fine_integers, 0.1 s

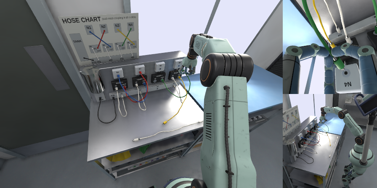R 618 -300 242, 20 -12 -97, 83 55 11, 4, tips 0 -10 132, 10 6 133, -8 2 132. Base. Head -15 45. Camera 51 189 696, 68 -18 -71, -26 -97 0
61758,-30005,24172,13931,25473,-114,420,0,-1049,13199,1032,612,13259,-766,156,13164,0,0,0,-2618,7843

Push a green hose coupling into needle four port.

63479,-30165,23874,14091,25328,-182,0,0,-601,12900,143,72,12664,87,-11,12608,5,0,1,-2637,7841
